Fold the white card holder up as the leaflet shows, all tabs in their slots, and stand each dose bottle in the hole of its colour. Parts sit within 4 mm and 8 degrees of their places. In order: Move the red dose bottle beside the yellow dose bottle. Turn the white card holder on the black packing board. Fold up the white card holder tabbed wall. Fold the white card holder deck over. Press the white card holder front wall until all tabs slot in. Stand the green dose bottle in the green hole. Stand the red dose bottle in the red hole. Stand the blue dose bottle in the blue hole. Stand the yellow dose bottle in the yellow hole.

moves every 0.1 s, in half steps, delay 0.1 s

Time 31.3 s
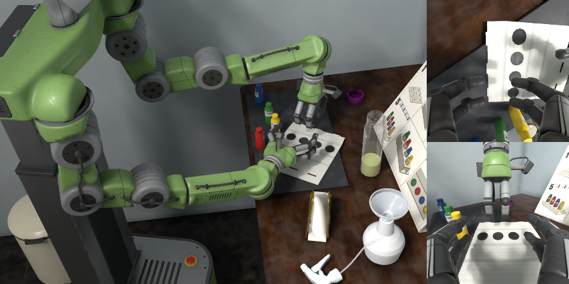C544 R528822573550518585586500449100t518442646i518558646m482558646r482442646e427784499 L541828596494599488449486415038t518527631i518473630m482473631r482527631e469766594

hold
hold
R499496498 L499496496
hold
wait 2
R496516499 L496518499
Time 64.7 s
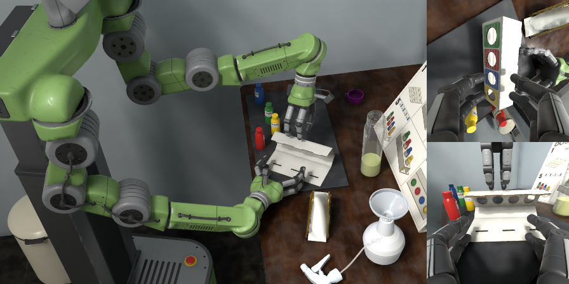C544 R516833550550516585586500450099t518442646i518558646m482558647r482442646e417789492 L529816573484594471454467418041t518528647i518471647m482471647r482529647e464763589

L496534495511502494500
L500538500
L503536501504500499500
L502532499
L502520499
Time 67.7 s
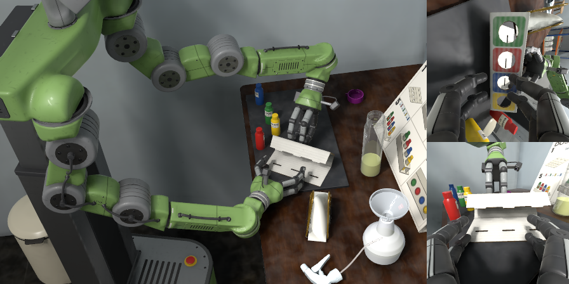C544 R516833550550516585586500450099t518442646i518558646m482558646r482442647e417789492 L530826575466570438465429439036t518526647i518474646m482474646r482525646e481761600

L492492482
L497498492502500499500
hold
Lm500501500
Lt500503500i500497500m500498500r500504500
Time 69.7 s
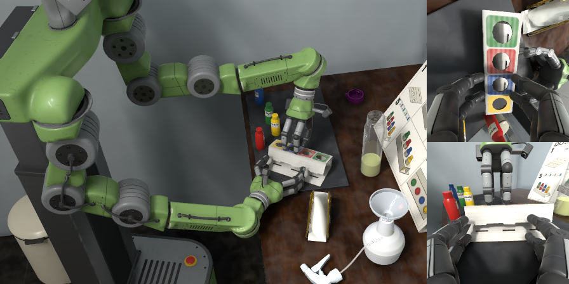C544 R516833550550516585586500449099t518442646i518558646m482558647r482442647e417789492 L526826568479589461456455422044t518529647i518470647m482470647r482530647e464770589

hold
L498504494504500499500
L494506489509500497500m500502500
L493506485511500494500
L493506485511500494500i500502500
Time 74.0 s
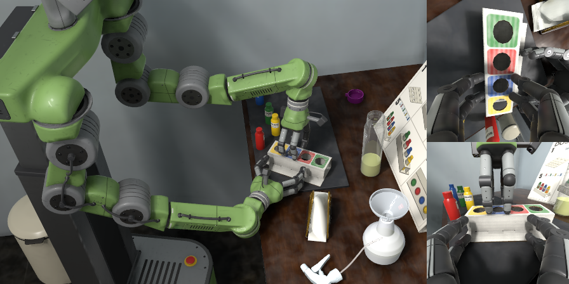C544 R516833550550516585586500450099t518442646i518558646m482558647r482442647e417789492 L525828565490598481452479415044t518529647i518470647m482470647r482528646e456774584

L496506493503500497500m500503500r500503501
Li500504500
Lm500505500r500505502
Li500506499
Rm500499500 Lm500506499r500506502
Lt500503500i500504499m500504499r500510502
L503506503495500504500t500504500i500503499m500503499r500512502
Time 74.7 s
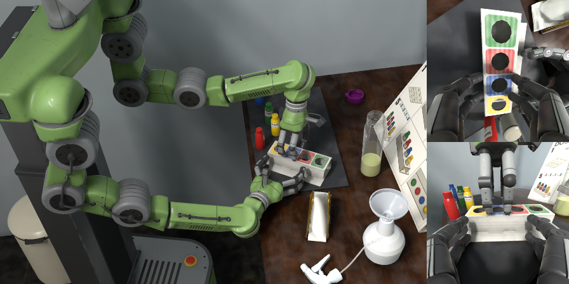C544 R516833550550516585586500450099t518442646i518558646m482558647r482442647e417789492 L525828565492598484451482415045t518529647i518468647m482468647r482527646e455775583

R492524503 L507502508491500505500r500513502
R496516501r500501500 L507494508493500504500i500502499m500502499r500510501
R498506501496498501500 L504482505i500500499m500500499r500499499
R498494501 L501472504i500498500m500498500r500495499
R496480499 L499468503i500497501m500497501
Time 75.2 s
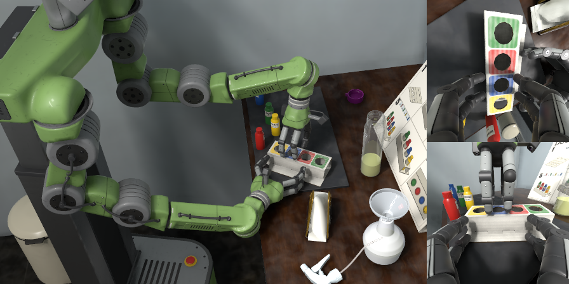C544 R516833550549517585587501450099t518442646i518558646m482558646r482442647e417789492 L526827566488597479452476416047t518533647i518470646m482470646r482539648e457773584

R494472496 L498468501e502488499
R495472491 L496476499r500498500
R494484494m500501500r500499500 L496486499m500499500
hold
hold
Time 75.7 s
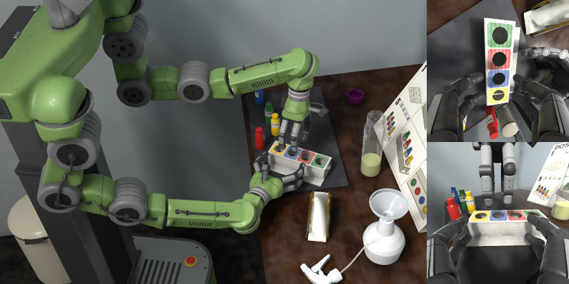C544 R515828549549518585587500450099t518442646i518558646m482557647r482443647e414787491 L526820566489597480452477416050t518533647i518467647m482467647r482533647e457770584

L500500500
hold
hold
L496498499
L494498500
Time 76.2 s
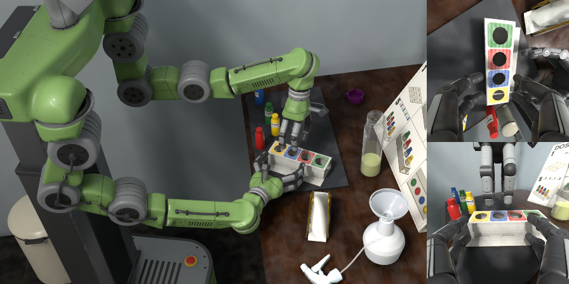C544 R515828549549518585587500450100t518442646i518558646m482558647r482442647e414787491 L526820566488597479452476416050t518533647i518467647m482467647r482533647e457770584

hold
hold
hold
R499496498e504494501 L498496501e502498499
R499486498e504482501 L498484501e502488499
R498470501e502472499 L497468499e502474499
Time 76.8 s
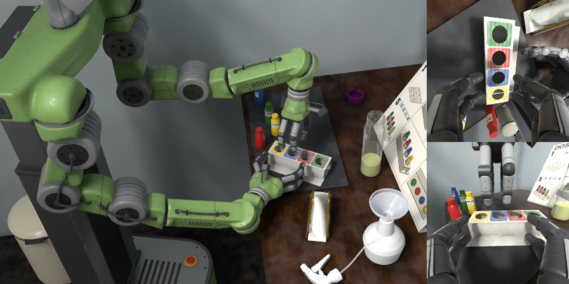C544 R515828549549518586587500450100t518442646i518558646m482558647r482442647e415786491 L525820566488597479452476416050t518533647i518467647m482467647r482533647e457770584

R496456501e498464501 L497454499e502460499
R496452499e500460500 L497452499e502456499
R497454499e502458499 L498454501e502456499
R500458500e504460501 L498458501e502460499
R500460500e504462501 L500460500e502462499
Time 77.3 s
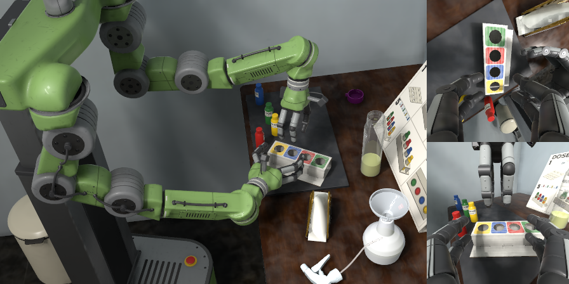C544 R515817549549518586587500450100t518442646i518558646m482558647r482442647e414777491 L525809566489597480452477416050t518533647i518467647m482467647r482533647e457760584

R498462501e502462499 L499464498e502462499
R497460499e502462499 L497462499e502460499
R497460499e502460499 L497458499e500460500
R497464499e504462501 L498462501e500464500
R498476501e509468501 L497476499e500474500
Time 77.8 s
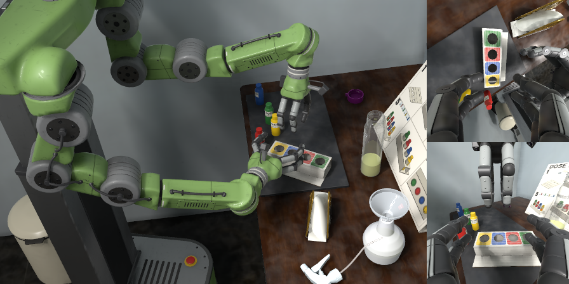C544 R516807549549518585587500450100t518442646i518558646m482558647r482442647e414767491 L525799566488597479452476416050t518533647i518467647m482467647r482533647e457749584

Re506484500
hold
R497500499 L498500501
hold
hold
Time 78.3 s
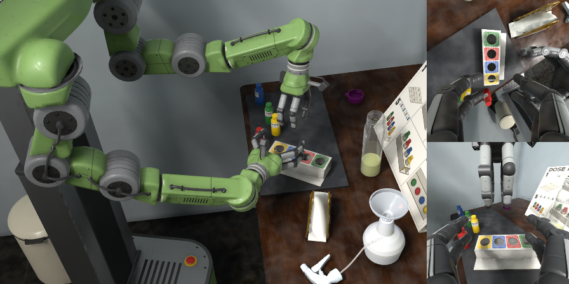C544 R516804549549518585587500450100t518442646i518558646m482558647r482442647e415762491 L525796566488597479452476416050t518533647i518467647m482467647r482533647e457746584

R497494497489500506500 L491502518501500497500t500495500i500506500m500506500r500494500
R496492493477500514500 L484510539505500496500
R493488492470498517500 L470518563509500495500t500495500i500506500r500494500
R490488491468498517500e494468502 L461522579511500494500i500504499m500504499r500496499
R489488485468500517500e494476502 L455526587511500494500t500493499i500509498m500509498r500491498
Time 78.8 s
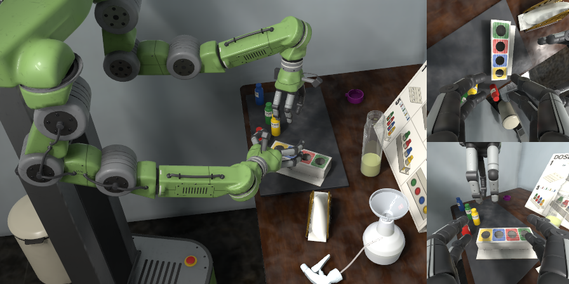C544 R515803548546535582587500451100t518442646i518558646m482558647r482442647e414758491 L521799576491598483451481415039t518528647i518473647m482472647r482527647e453749586

R487490479468500519500e496482501 L455528591513500494500t500498499i500503499m500503499r500497499e474516511
R487490473468500519500 L453528594513500494500t500499500i500499500m500499500r500501500
R484492465468500517500 L453526594513500494500t500502501i500496501r500504501
R478494459466500518500e500480500 L454526589513498494500e457550510
R475492456467500520500e498504501 L459522579513500494500e480534504
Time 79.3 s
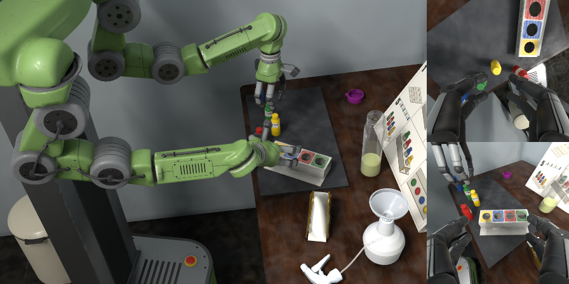C544 R511802540538564567587500451100t518442646i518558646m482558647r482442647e412751492 L510807601497600493451493413035t518526647i518475646m482475646r482525646e439755591

R471492453467500520500 L469518563511500494500
R470494449468500519500e503498501 L477512546509500497500e482524502
R470490447468500519500 L487504523506500498500
R469490445468498519500
R471492451470498517500
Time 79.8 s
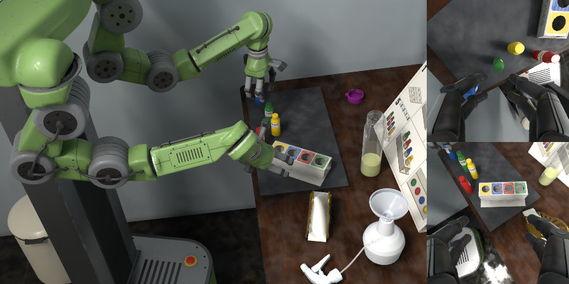C544 R503800527526585545587500450100t518442646i518558646m482558647r482442647e411751491 L504810614501600500451500413035t518526647i518474647m482474646r482526647e432763592

R474496460475500515500
R482498479484500510500
R491498492
hold
L498500501
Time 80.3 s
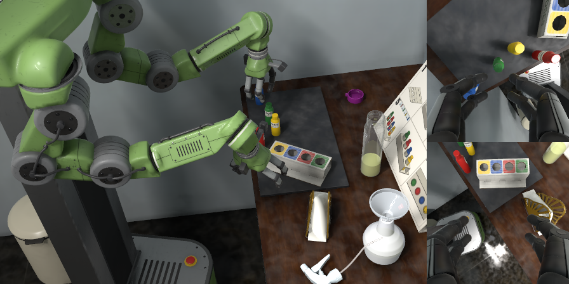C544 R499799519518593532587500450100t518442646i518558646m482558647r482442647e412751492 L504810614501600500451500413035t518526647i518474647m482474646r482526647e432763592

hold
hold
hold
R498500501
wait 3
L503518495
L505538490
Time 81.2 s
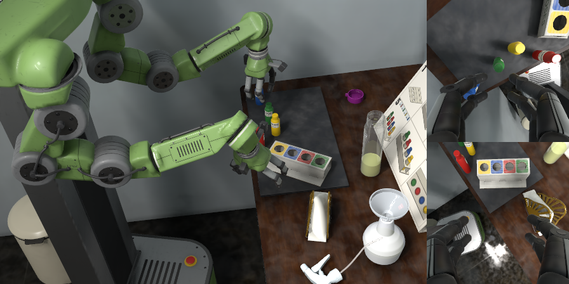C544 R499799520518593532587500450100t518442646i518558646m482558647r482442647e412751492 L505811614501600500451500413035t518526647i518474647m482474646r482526647e432763592

L504548492
L501544497
L499526498
L497508499
hold
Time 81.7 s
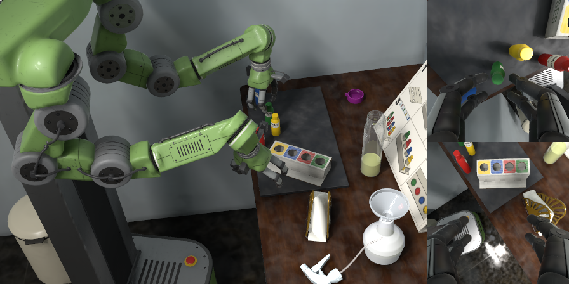C544 R499799520518593532587500450100t518442646i518558646m482558647r482442647e412751492 L506821612500600500451500413036t518526647i518474647m482474646r482526647e432767592

hold
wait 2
Lt500493500i500505500m500505501r500494500
Lt500488500i500511500m500510501r500489500
Lt500487499i500512500m500511500r500488500
Lt500494500i500511500m500512500r500489500
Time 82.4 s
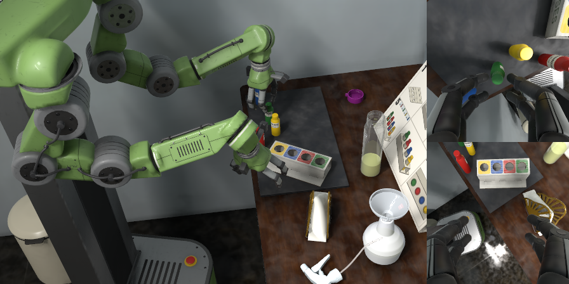C544 R499799520518593532587500450100t518442646i518558646m482558647r482442647e412751492 L506821612501600500451500413026t518520647i518478647m482478647r482522647e432767592

Lt500499500i500501500m500506500r500495500
Lt500498500i500503499
Lt500493497i500508496m500505497r500495497
Lt500489495i500515494m500511494r500489494
Lt500487494i500519492m500514493r500485493
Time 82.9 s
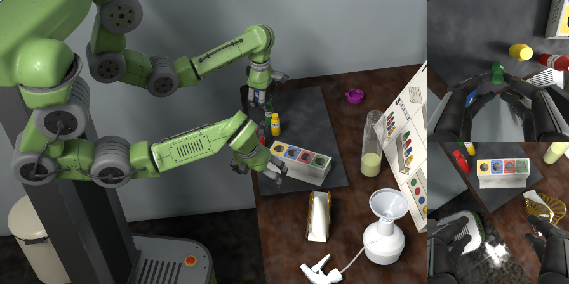C544 R499799520518593532587500450100t518442646i518558646m482558647r482442647e412751492 L506821612501600500451500413015t518515647i518483647m482488647r482512646e432767592

Lr500489496
hold
hold
L498484501r500492496
L499462503
Re502514499 L499434504
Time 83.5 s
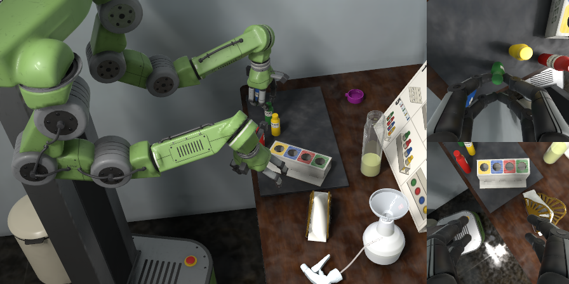C544 R499799520518593532587500450100t518442646i518558646m482558647r482442647e412751492 L506820612501600500451500413013t518514646i518484647m482494643r482505644e432767592

L501410502
L511404488
L526418466
L544444443
Re500498500 L558470421e553476488
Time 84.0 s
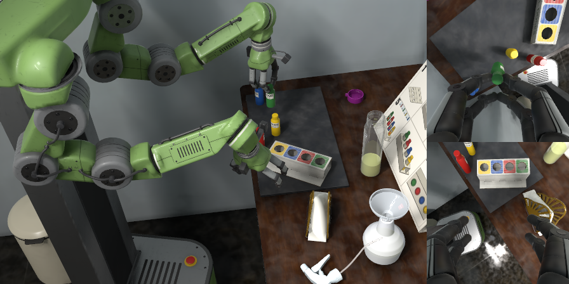C544 R499799520518593532587500450100t518442646i518558646m482558647r482442647e413752492 L508800610501600500451501413013t518514646i518484647m482494643r482505643e436757592

L566486408
L567494406
L567496410
L567494412
L571492409
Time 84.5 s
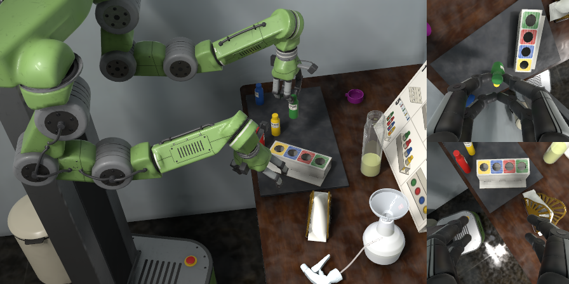C544 R499799520518593532587500450100t518442646i518558646m482558647r482442647e413752492 L525796588500600501451500413013t518514646i518484647m482494643r482505643e451751587

L574492406
L567506416
L552530436
L532550462
L513556481
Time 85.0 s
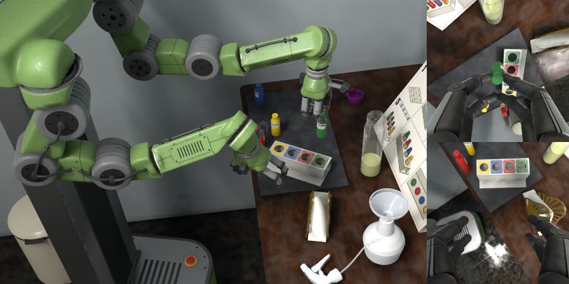C544 R499799520518593532587500450100t518442646i518558646m482558647r482442647e412752492 L543797566499600501451500413013t518514646i518484647m482494643r482505643e468745578

L501544496
R496498501 L498522501
hold
L498500501
hold
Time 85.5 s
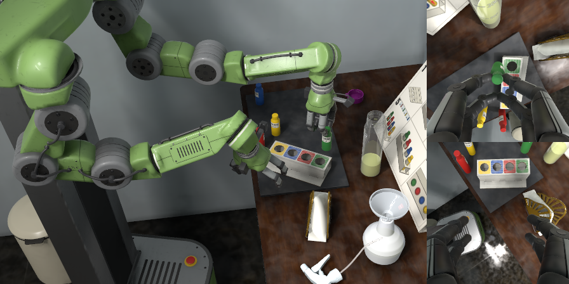C544 R499799520518593532587500450100t518442646i518558646m482558647r482442647e412752492 L545806564500600500451500413013t518514646i518484647m482494643r482505643e470748577

L494500496
L487502485
L477504474
L471506463
L474508467
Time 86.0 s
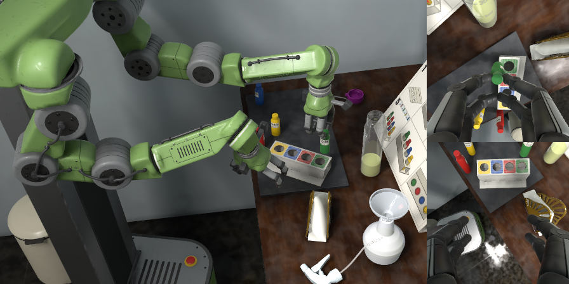C544 R499799520518593532587500450100t518442646i518558646m482558647r482442647e412752492 L543807561501600500451500413013t518514646i518484647m482494643r482505643e467750576

L483512474
L491514486
L496516495
L497514499
L496512501
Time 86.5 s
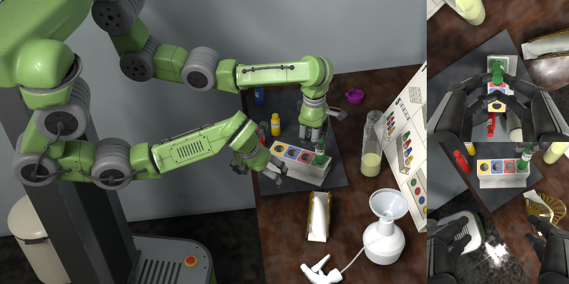C544 R499799520518593532587500450100t518442646i518558646m482558647r482442647e412752492 L539811555501600500451500413013t518514646i518484647m482494643r482505643e465752574

L496508501
hold
hold
hold
L497512499
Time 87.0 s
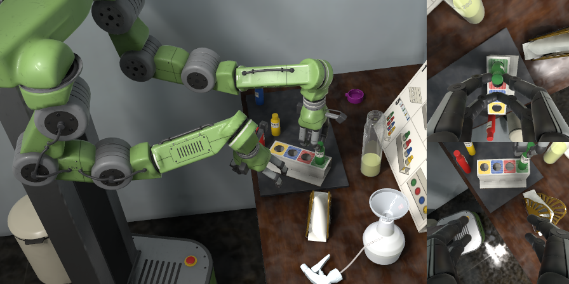C544 R499799520518593532587500450100t518442646i518558646m482558647r482442647e412752492 L539813555501600500451500413013t518514646i518484647m482494643r482505643e464752575

L497526499
L499532498
L499528498
L497520499
L496512499
